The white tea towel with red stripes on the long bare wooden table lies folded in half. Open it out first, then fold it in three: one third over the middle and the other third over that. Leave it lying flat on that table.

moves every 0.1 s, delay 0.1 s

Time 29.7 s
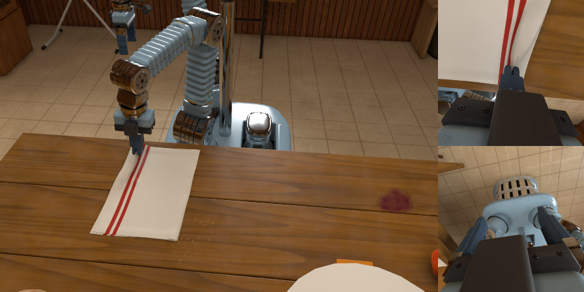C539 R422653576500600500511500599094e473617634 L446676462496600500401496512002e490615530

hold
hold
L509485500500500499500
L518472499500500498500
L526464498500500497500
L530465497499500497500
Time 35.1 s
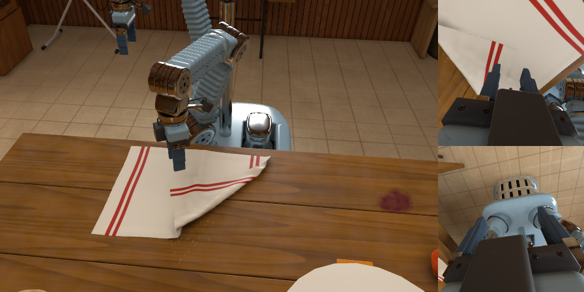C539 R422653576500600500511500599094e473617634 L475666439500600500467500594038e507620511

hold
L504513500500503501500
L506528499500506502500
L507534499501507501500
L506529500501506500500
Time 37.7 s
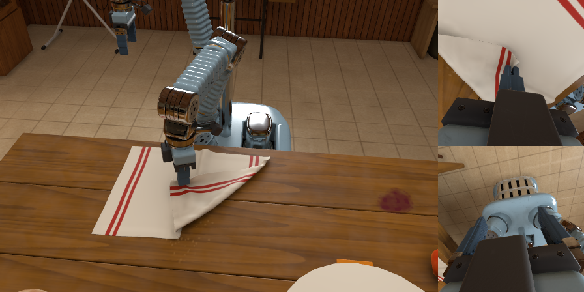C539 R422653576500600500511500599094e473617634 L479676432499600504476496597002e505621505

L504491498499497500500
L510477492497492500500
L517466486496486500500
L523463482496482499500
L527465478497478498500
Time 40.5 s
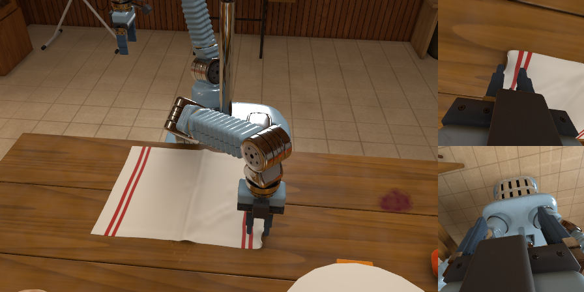C539 R422653576500600500511500599094e473617634 L522677395500600500401500512026e481646458

L512470493494500498513
L511463507492500497500
L505465527492500497500
L503476547
L505491559500500499500
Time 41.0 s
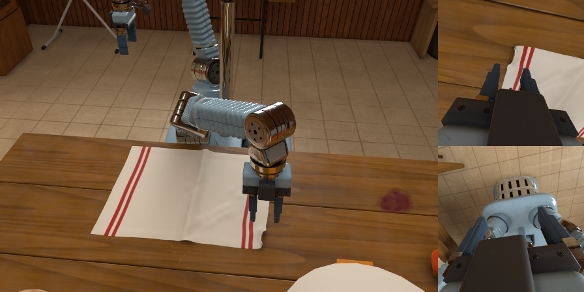C539 R422653576500600500511500599094e473617634 L525665397503600491401504511039e483641462

L506503562504500501500e508450575
L506508558505500501500e539457583
L506508557505500501500
L505506560504500501500
L505505564504500501500
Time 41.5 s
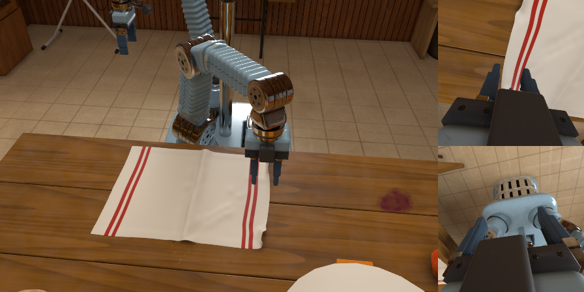C539 R422653576500600500511500599094e473617634 L528665422502600493401503511039e489619498

L505506566505500502500
L504505553
L502502529
hold
hold
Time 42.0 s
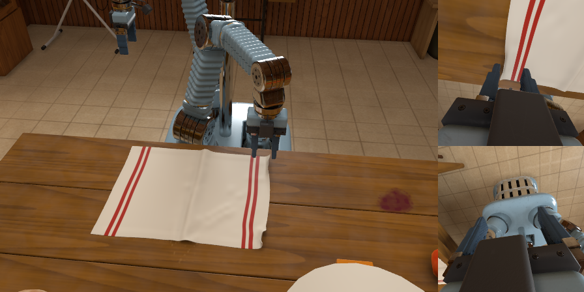C539 R422653577500600500511500599094e473617634 L530669450501600498401501511039e498617524

L501498501501500501500
hold
hold
L502513500
L504526499500501500500
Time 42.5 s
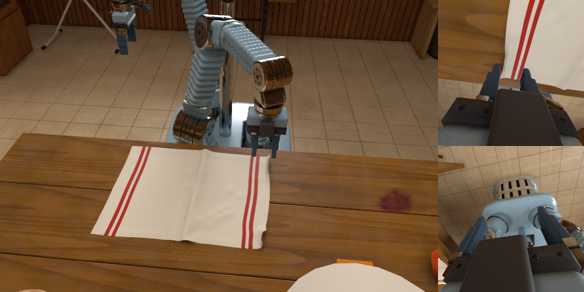C539 R422653576500600500511500599094e473617634 L530668451500600500401500511039e498617524

L505530499
L505524499500501500500
L503518500e498499495
L501512500500500500497
L499506501
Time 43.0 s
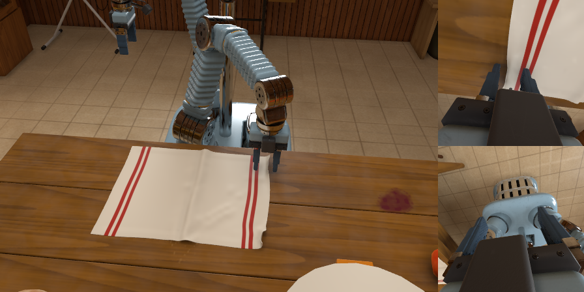C539 R422653576500600500511500599094e473617634 L532681450500600500401500513039e499617522

L499502501500500500487
L497502501
L495501501500500499490
L493501502500500499490
L493502502500500500492
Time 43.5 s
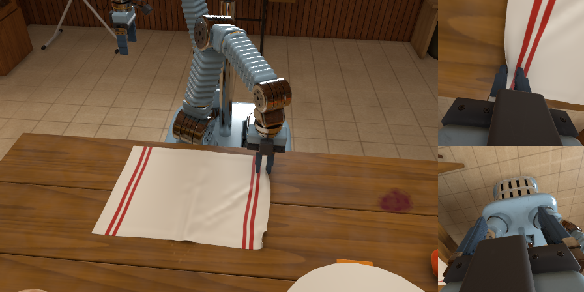C539 R422653577500600500511500599094e473617634 L531682450499600500401499513018e498616522

L492502502500500500493
L493502501
L495502501501500500495
hold
hold
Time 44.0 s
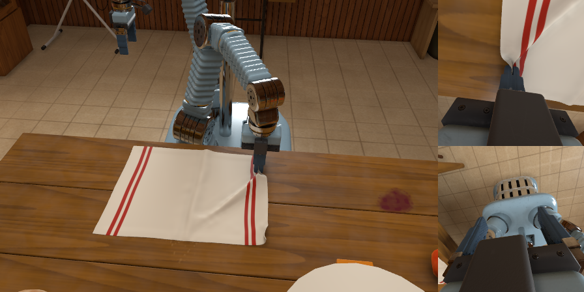C539 R422653577500600500511500599094e473617634 L527682451500600500401500512002e497616524

hold
hold
L492486502
L485470503500500500500
L480458504500500498500
L478456504500500497500
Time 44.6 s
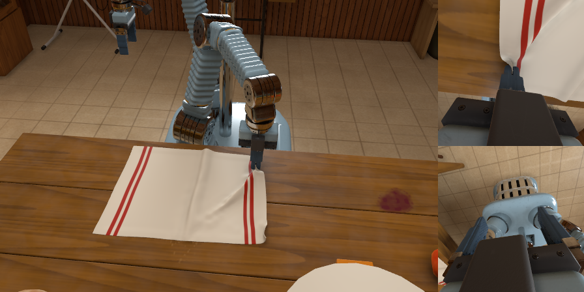C539 R422653576500600500511500599094e473617634 L524677451500600500401500512002e497616526

L474456505501500496500
L471456506502500494500
L466459507502500491500
L462466507503500487500
L460486507504500482500
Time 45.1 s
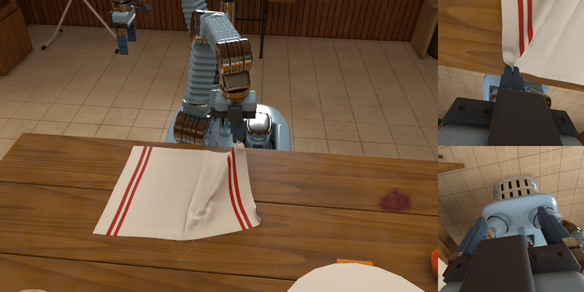C539 R422653576500600500511500599094e473617634 L513658453508600501401508513002e492616529

L459507507505500477500
L462523507504500476500
L466529507502500479500
L470533506499501484500
L473535505497501488500e489500502
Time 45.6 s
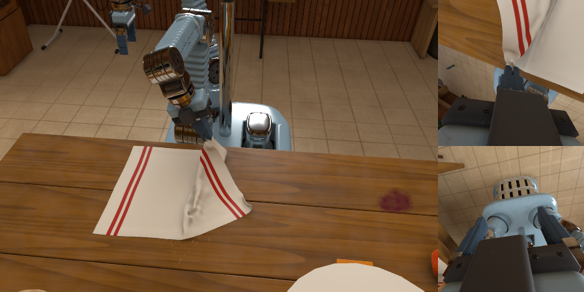C539 R422653576500600500511500599094e473617634 L492660456544590507411543514002e484615530

L474536505495502492500
L476534505495502494500
L483522504
L492508502499500499524
L497500501
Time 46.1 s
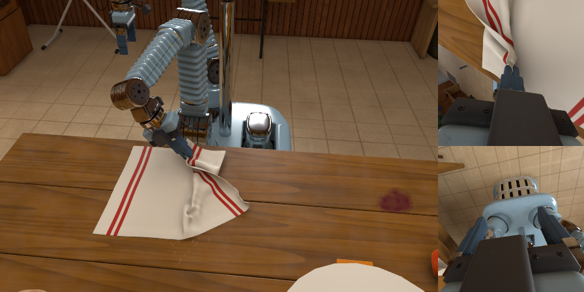C539 R422653577500600500511500599094e473617634 L481676458557582501419556513002e480615530

L497498501500500501500
hold
hold
L501499501
hold
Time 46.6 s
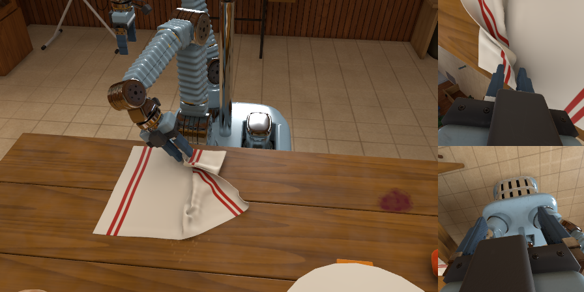C539 R422653577500600500511500599094e473617634 L479677459557582500418556513026e480615529

hold
hold
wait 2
L489489502500500506504
L479480504499500514509
L482473504499500523500
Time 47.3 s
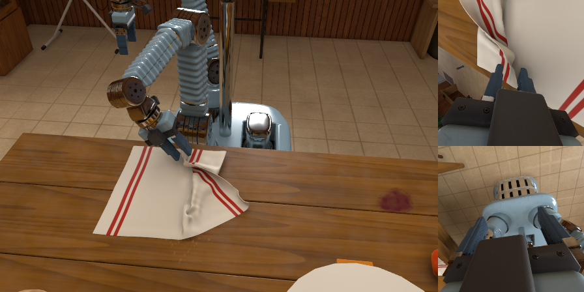C539 R422653576500600500511500599094e473617634 L476675459553585500416552513035e480615530

L495472501499500529504
L510474494499497531500
L521477486499493530500
L533486474499487522500
L541494464499481513500e497498473
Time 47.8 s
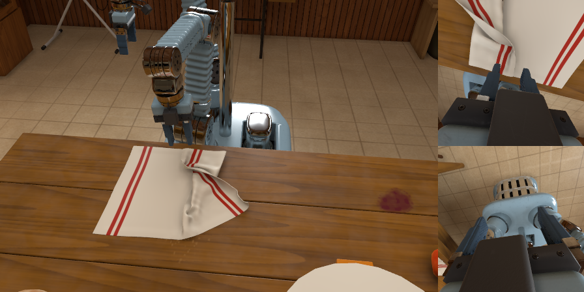C539 R422653577500600500511500599094e473617634 L478663456508600500401508506039e489616534

L545501457499477506500e489497462
L546503456499476502500
L546505455499476500500
L546506456500476499500
L546506456500476499500
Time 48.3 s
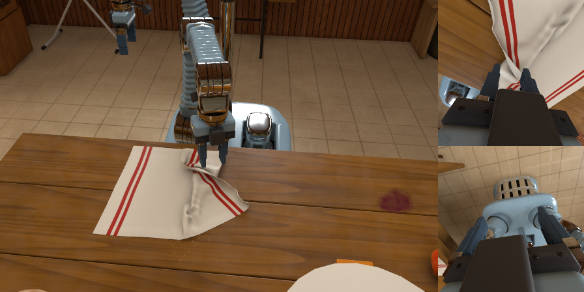C539 R422653576500600500511500599094e473617634 L499664435499600500405499469039e486615515

L543505459500478499500
L529503472499485499500
hold
hold
L501499501500500499500
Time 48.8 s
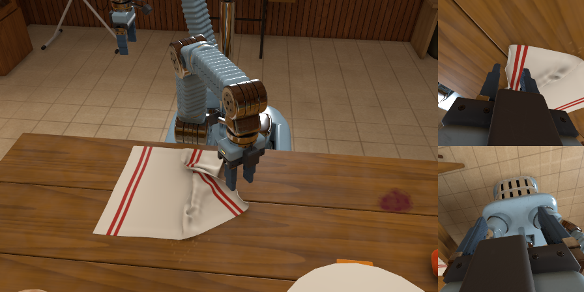C539 R422653576500600500511500599094e473617634 L513666421499600500416499446039e482620494

hold
hold
L502509500500505500500
L504521499500511500500
L505528499500515500500
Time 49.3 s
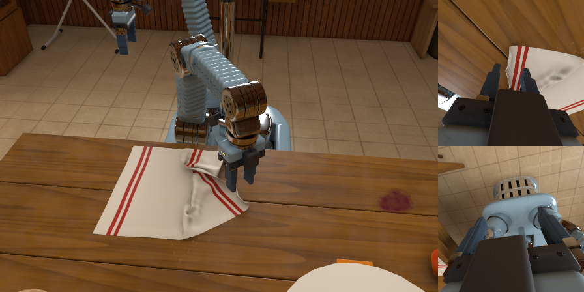C539 R422653576500600500511500599094e473617634 L513667421500600500415500448039e482620494

L506526499499515500500
L505521500499512500500
L503516500500507500500
L501512500500503500500
L501509500500501500497
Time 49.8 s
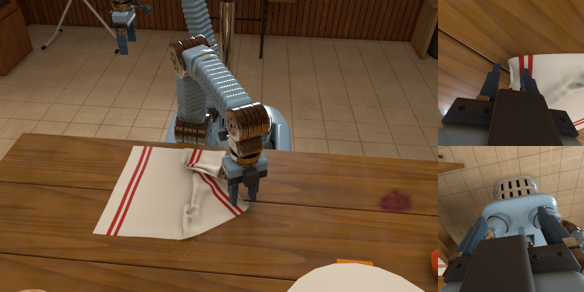C539 R422653576500600500511500599094e473617634 L515680421500600500406500467039e482620493

L500505500
L499502500500500500487
L497502499
L495502499500500500487
L493502498
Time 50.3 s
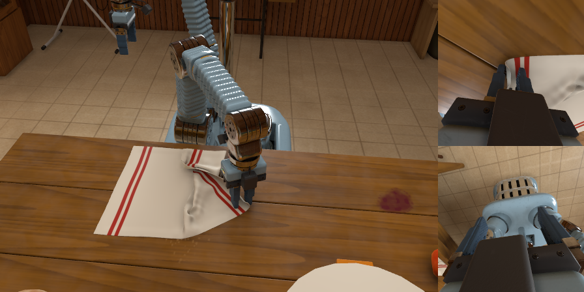C539 R422653577500600500511500599094e473617634 L514682420500600500405499468017e482620493

L494502499501500500494
L493502498501500500494
L493502498
L494502499
hold
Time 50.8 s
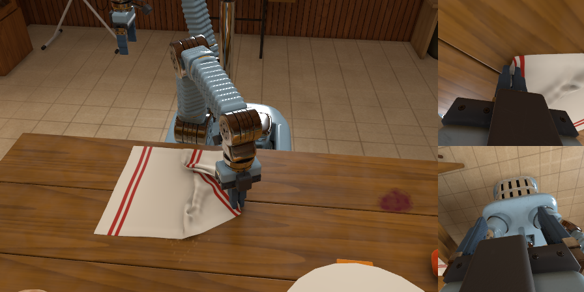C539 R422653577500600500511500599094e473617634 L511682419500600500405500468008e482620493

hold
hold
L491488496500503500500
L483474492501506499500
L476462488501508497500
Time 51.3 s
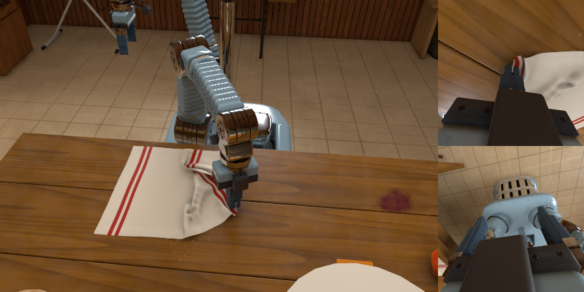C539 R422653576500600500511500599094e473617634 L509680418500600500405500470002e482620493

L472461487501509495495
L466465484501511492500
L463471483502512490500
L461487481503512486500
L461504481502512482500
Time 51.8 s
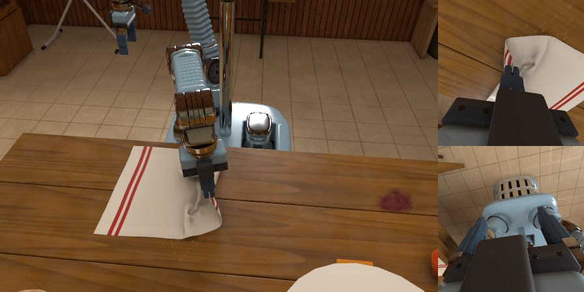C539 R422653576500600500511500599094e473617634 L493664410512599501402512487002e479622488

L462518481502512482500
L464523483501512485500
L467526484501511490500
L471525486500510495500
L480517490500507498500
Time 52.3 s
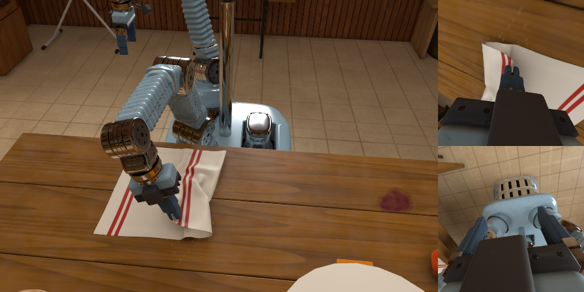C539 R422653576500600500511500599094e473617634 L475674401536593499407536506002e472627480

L490506495500503500524
L496500498
L498498499
hold
hold
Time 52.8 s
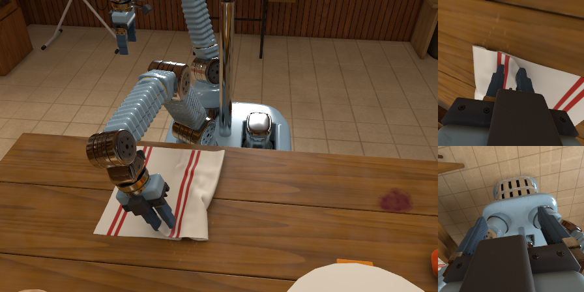C539 R422653576500600500511500599094e473617634 L471677399537593498408537510026e469629478

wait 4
L502498501
hold
hold
hold
L491486496500500506505
L482474493500500512512
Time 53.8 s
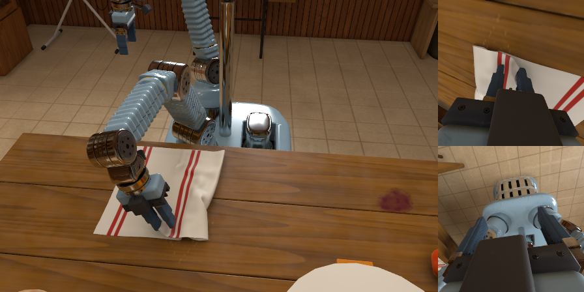C539 R422653576500600500511500599094e473617634 L471677399537593498408537510026e469629478

L485465500499500521500
L492465514499501527500
L490474536499501523500
L481487553500500515500
L474498563501500507500
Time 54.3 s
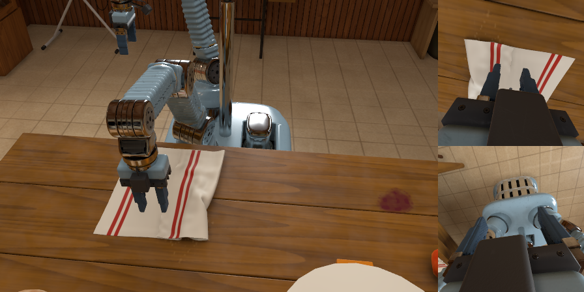C539 R422653576500600500511500599094e473617634 L465664403506600497401506511038e473626481

L473502563e522481551
L472504563502500501500
L472505564
L472505564502500500500
L473506563
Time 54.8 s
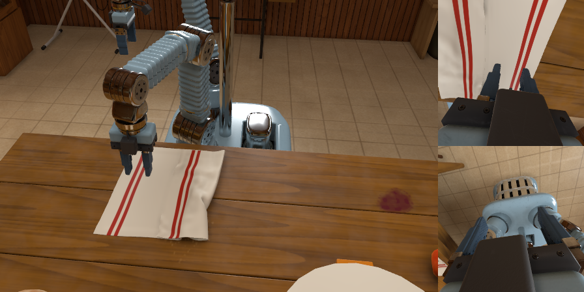C539 R422653576500600500511500599094e473617634 L451665433499600498401500511038e485617506

L473506562
L475505559502500500500
L484502540
L493500517
L499499503
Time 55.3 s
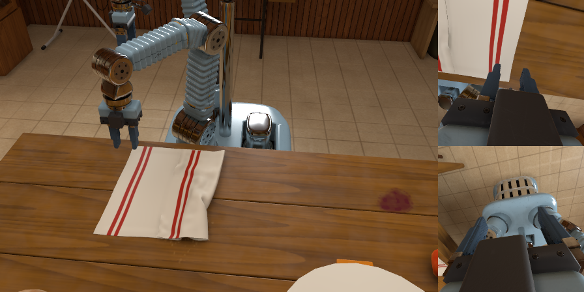C539 R422653577500600500511500599094e473617634 L439669461500600499401500511038e492616520

hold
hold
L504511501500501500500
L506524502
L506528502500501500500e500499505
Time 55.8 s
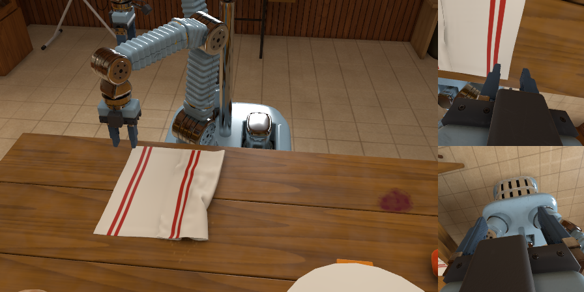C539 R422653577500600500511500599094e473617634 L439670461500600500401500511038e492616520

L505523501
L503517501
L502512501500500500497
L502506501500500500497
L503501500500500500489
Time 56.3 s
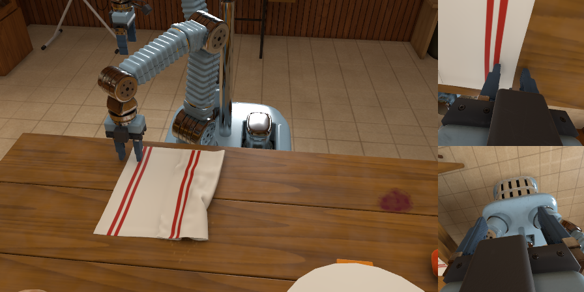C539 R422653576500600500511500599094e473617634 L440682462500600500401500512035e492615522

L505501500
L507501500500500500490
L509501499500500500490
L509501499500500500493
L509501499500500500493
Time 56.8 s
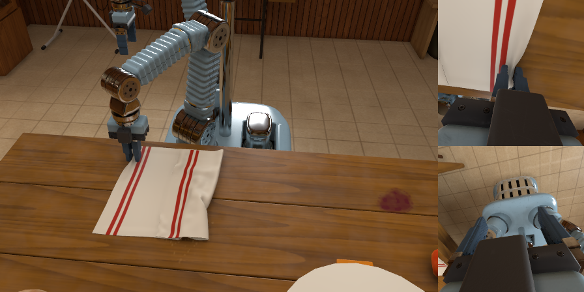C539 R422653577500600500511500599094e473617634 L442682462501600500401501512014e493616523

L508501500
L506501500500500500495
hold
hold
hold
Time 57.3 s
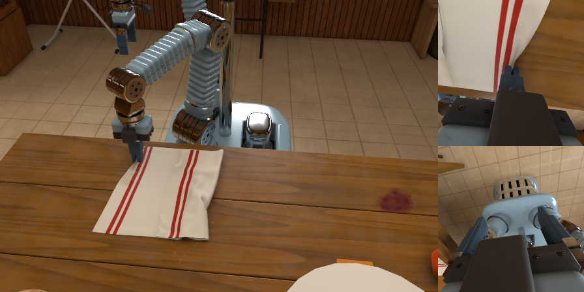C539 R422653577500600500511500599094e473617634 L445682461500600500401500512002e494616524

L508487499
L515473499
L520462499500500502500
L522460499500500503500
L525460498500500504500
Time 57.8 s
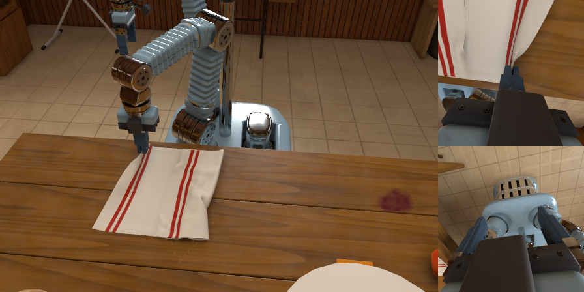C539 R422653576500600500511500599094e473617634 L449674461500600500401500512002e496616526

L528461498500500505500
L531461498500500507500
L533464498500500510500
L537474498500501514500
L541487497500501517500
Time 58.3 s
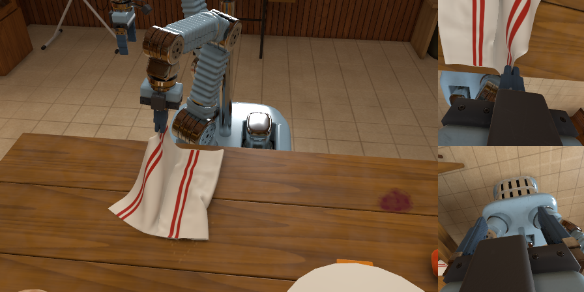C539 R422653577500600500511500599094e473617634 L465654459486599500402486512002e502618530

L541504497499500520500e530512514
L537518498499499521500
L534526498497499520500
L532528498496499516500
L530530498494499511500
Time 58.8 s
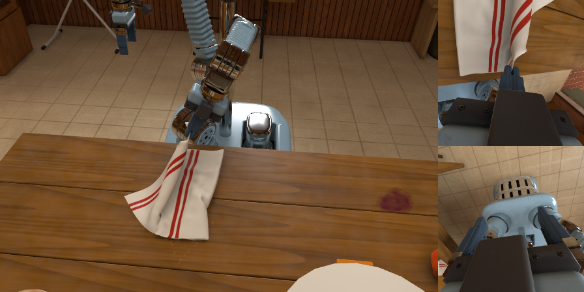C539 R422653577500600500511500599094e473617634 L483660458454589498412455513002e518624536

L527532499494498506500
L526533499494498503500
L524531499494498501500
L518520499
L510507500498499500524
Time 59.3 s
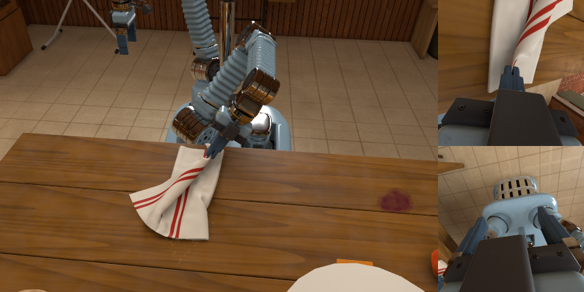C539 R422653577500600500511500599094e473617634 L496676457447584488416448516002e529632543

L505499500500500500500
L504498500
hold
hold
hold
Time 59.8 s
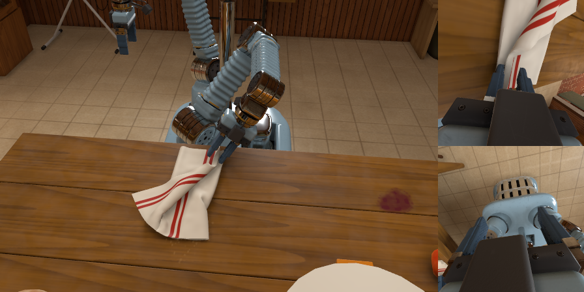C539 R422653577500600500511500599094e473617634 L498677457446584488416448516026e530634544

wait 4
L499499500
hold
hold
hold
L512489499501500494503
L522480499503500486508
